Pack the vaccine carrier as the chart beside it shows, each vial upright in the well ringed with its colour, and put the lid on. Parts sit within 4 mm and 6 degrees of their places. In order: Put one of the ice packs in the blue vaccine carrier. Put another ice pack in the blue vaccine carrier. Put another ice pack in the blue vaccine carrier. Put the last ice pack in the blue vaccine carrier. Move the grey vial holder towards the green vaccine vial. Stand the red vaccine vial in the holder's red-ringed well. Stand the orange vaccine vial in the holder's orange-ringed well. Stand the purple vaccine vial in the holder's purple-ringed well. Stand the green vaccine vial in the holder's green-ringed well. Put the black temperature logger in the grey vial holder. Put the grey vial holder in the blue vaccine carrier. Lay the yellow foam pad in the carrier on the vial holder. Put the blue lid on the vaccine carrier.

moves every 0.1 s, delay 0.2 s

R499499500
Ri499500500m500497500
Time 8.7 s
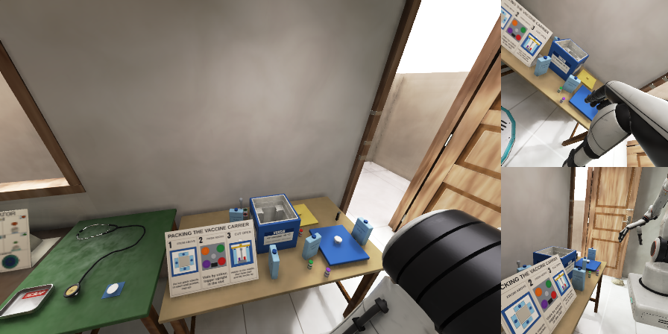C528 R633642321500600500471500596136t521485675i530648677m506649678r482650673l460647646e553543270

Ri497500500m500473498r500485502l500497502
Ri494500500m501437479r501441491l502469509
Ri493500499m502422446r502416458l509424494
R499500500m503443439r503428424l511413455
Rm502476455r501466433l506444432
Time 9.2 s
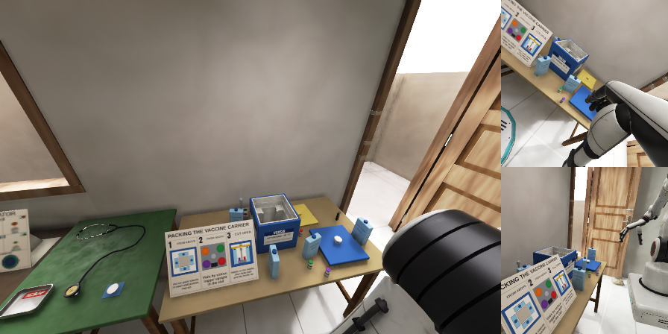C528 R633642321500600500471500596119t521485675i525648677m506602667r483610671l461628653e553543270

Rm501495482r501493463l502483451
Rm500498491r501500491l499502478
Ri499501500m500500494r501500497l501501494
R501501506500500499500t500506501i499496500m500500495l501501495
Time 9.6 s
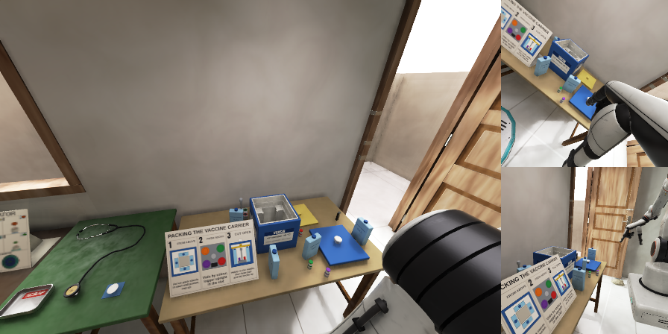C528 R633642321500600500471500596097t521484675i522643678m509562611r485557596l469554591e553543270

R504504515501500498500t500511501i500490500
R507508524501501497500t500513501i500488500
R510511532501501495500t500513500i500491500
R512513539502501494500t500506500
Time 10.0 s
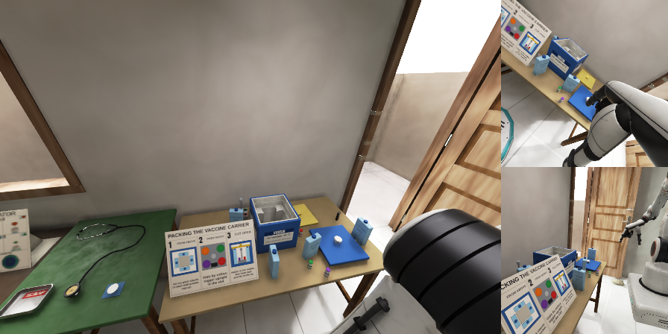C528 R635644327502600501471500596081t522495676i522633678m508562606r486557594l470556585e555543271

R514514544502501493500t500505500
R515515545503501492500t500504500i500495500m500500499r500500499l501500499
R515515546503501492500t500501500i500501500m501500500r500501500
R515515546503501492500t500505500i500497500m500500499r500500499
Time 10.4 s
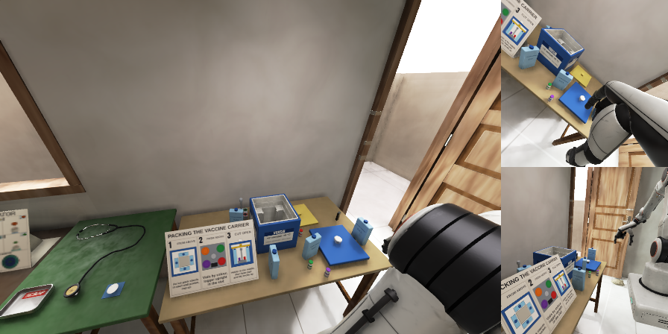C528 R641650343509600502472501596072t522502676i521629678m509562606r486557594l470556585e561546277

R515515546504501492500t499500500i500502500m500500501r500500501
R515515546504501492500
R515515546503501491500t500498500
R515515547503501491500
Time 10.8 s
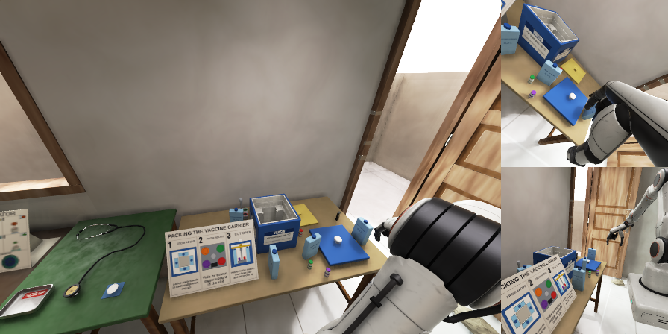C528 R649658366520598505474501597068t521505677i521628678m509562606r486557594l470556584e568551286

R515515547504501492500
R515515546504501492500m500500499
R515515546504501491500
R515515547503501491500
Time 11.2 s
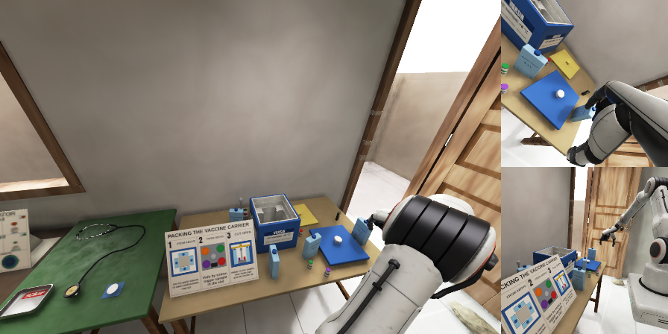C528 R656664383528596506476501597070t521504677i521629678m509562606r486557594l470556584e575558296

R516515546503501492500
R516515547504501492500
R515515546504501492500
R513514542503501492500
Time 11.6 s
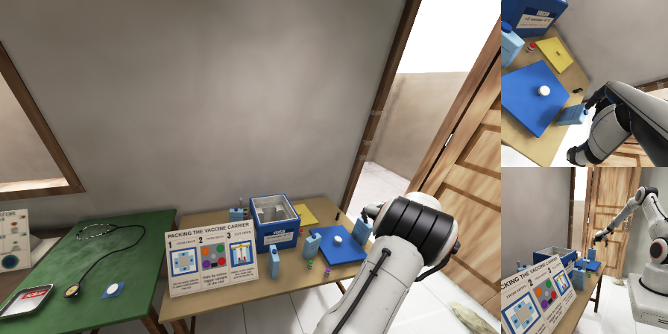C528 R665672406539592508478501598070t521504677i521629678m509562605r486557594l470556584e580569308

R511513535503501493500
R508510525503500495500
R505508517502500496500
R503505508
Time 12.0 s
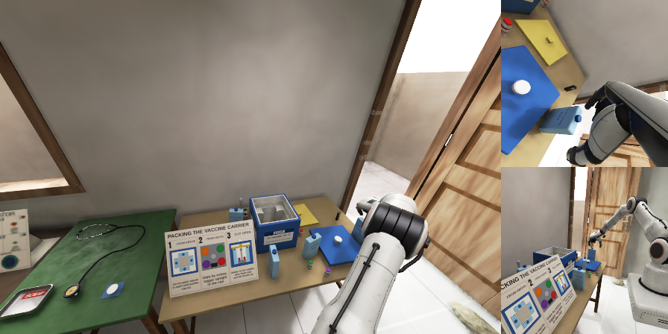C528 R670677421546588509480501598070t521504677i521629678m509562605r486557594l470556584e583581317

R501502503
hold
hold
hold
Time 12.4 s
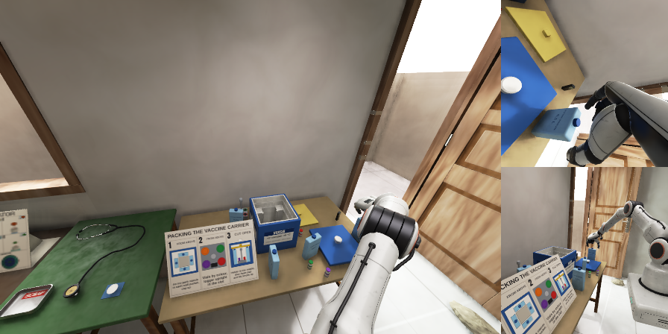C528 R671680424548587510480500598070t521504677i521629678m509562605r486557594l470556584e584583318

hold
R499498498
R499497498
hold
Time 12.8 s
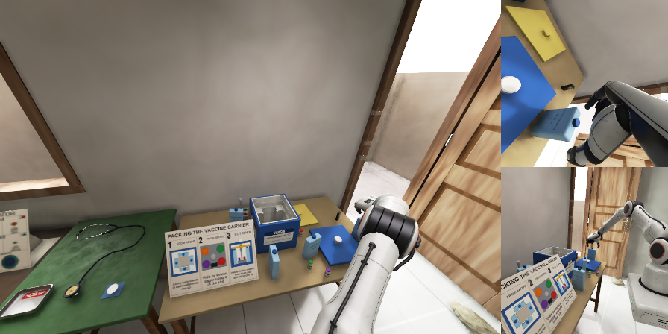C528 R671679424549587510480500598070t521504677i521629678m509562605r486557594l470556584e584583318

hold
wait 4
R499504502
R498510506
R498516505
